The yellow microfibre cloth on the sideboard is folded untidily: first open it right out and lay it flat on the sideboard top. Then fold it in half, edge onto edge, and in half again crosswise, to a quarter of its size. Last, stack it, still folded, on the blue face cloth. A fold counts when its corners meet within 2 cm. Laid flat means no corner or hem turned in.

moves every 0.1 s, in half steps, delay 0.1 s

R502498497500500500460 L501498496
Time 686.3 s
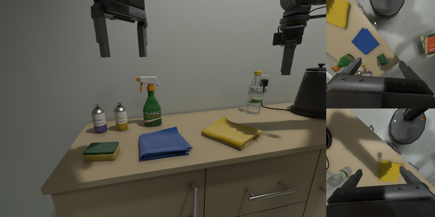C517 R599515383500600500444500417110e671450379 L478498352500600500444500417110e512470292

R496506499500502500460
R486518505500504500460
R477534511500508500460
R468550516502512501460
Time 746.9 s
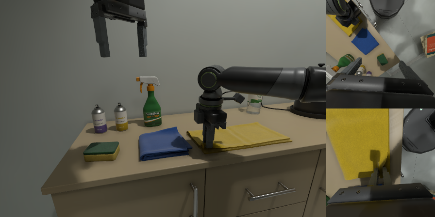C517 R533569367499600506518506402009e596512324 L478498352500600500444500417110e512470292

R500498497501498498497
R501498498
R501498498500500500500
hold
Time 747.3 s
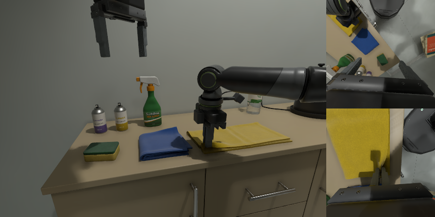C517 R533569367499600507519507402005e596512324 L478498352500600500444500417110e512470292

hold
hold
R501500496
hold
hold
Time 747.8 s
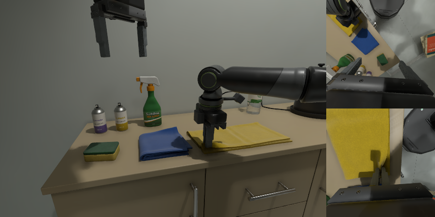C517 R533569367499600506519507402005e596512324 L478498352500600500444500417110e512470292

hold
R499482509
R495466524500500503500
R491450543502500504500
R488442558501500506500
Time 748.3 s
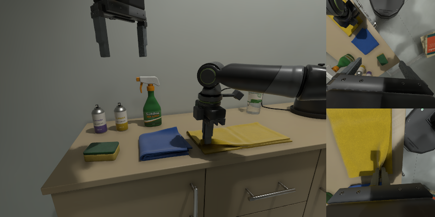C517 R533564371498600507519507402005e596512329 L478498352500600500444500417110e512470292

R487442569501500506500
R485448578501500506500
R484460583502500504500
R484472587504500505500
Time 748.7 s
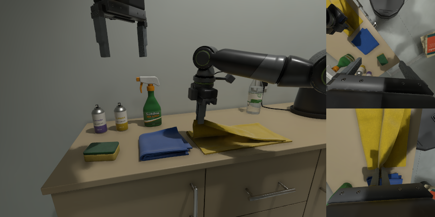C517 R529552388494600508519509402005e594507347 L478498352500600500444500417110e512470292

R482490589502500507500
R481508590502500507500
R484524587502500507500
R486532581502500507500
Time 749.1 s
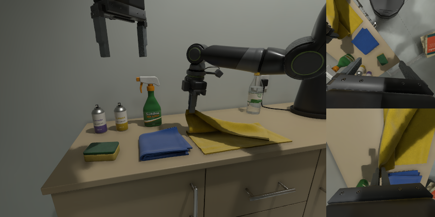C517 R525552408489599509518511402005e591500362 L478498352500600500444500417110e512470292

R487536565504500505500
R491538550504500505500
R492538539
R493536530502498504500
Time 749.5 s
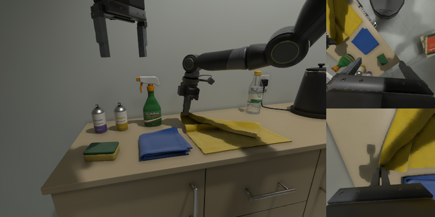C517 R522561423486599510517512402005e584492370 L478498352500600500444500417110e512470292

R496532522502498504500
R498528516503500502500
R500514507
hold
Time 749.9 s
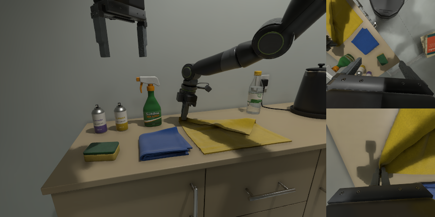C517 R521569428484598511518514403005e578487372 L478498352500600500444500417110e512470292

hold
hold
hold
hold
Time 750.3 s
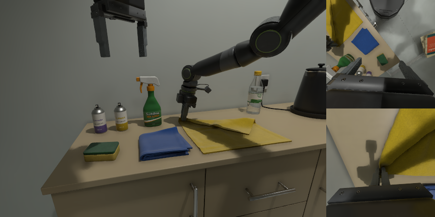C517 R521569428484598511518514403005e578487372 L478498352500600500444500417110e512470292

hold
R502496494
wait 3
R502494494500500500517
hold
hold
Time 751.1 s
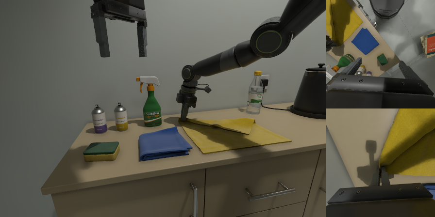C517 R521568428484598511518514403005e578488372 L478498352500600500444500417110e512470292

R502496497
hold
hold
hold
hold
